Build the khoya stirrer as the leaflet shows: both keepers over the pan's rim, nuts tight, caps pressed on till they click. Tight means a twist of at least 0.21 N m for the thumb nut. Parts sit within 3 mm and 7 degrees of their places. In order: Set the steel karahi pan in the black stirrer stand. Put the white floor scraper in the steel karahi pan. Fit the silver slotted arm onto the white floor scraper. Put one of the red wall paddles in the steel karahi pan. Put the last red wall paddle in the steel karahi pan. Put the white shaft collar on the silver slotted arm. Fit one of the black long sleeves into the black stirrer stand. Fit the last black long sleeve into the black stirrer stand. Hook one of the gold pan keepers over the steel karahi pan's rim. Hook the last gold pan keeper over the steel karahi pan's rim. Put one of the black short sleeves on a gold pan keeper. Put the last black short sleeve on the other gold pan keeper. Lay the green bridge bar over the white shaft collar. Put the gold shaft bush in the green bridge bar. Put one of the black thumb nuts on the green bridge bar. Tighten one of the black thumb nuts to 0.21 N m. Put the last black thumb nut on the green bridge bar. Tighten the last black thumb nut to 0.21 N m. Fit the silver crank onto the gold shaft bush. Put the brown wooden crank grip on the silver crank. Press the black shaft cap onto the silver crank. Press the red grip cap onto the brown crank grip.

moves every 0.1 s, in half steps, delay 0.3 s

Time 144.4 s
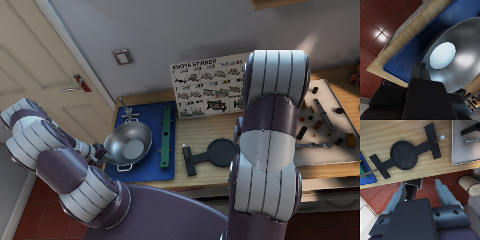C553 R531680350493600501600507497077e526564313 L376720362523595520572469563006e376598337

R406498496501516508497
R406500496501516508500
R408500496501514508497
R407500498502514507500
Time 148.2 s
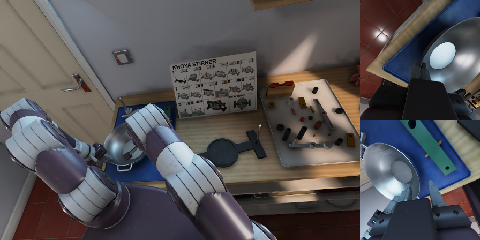C553 R426706362472594519578534447044e467596317 L376720362523595520572469562006e376598337

R490530503
R490532503502500501494
R492532504 L501492498
R492528504500500500496
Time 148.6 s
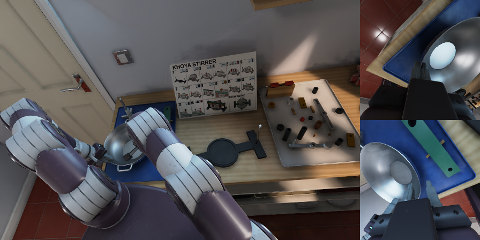C553 R424711363472594519578534447033e466600318 L376720362523595520572469563006e376598337

R493522502 L503492500
R496514502
R500508500
R501504498
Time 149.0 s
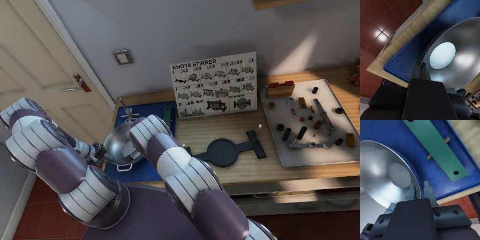C553 R422718365472594519578533447023e465608319 L376720362523595520572469563006e376597337

hold
R501498498502500501503
hold
R502498497
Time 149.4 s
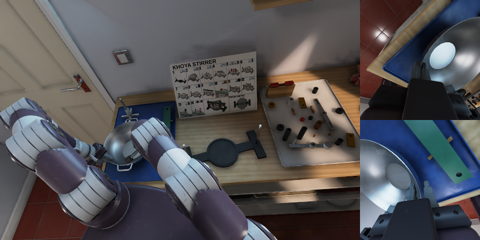C553 R421720365472594519578534447023e465612319 L376720362523595520572470563006e376597337

R504498495500500500496
hold
hold
R501498496500500500478
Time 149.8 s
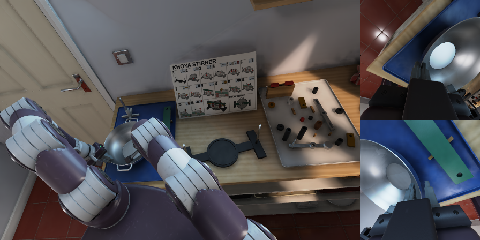C553 R421720366472594519578534447026e465612319 L376720362523595520572469563006e376597337

hold
hold
hold
hold
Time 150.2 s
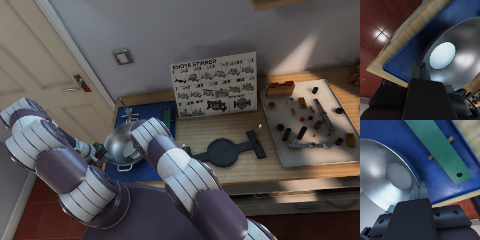C553 R421720365472594519578534447004e465612319 L376720362523595520572469562006e376597337

hold
R501496498 L500492497
R500494497 L501490498
R500490497 L501486498
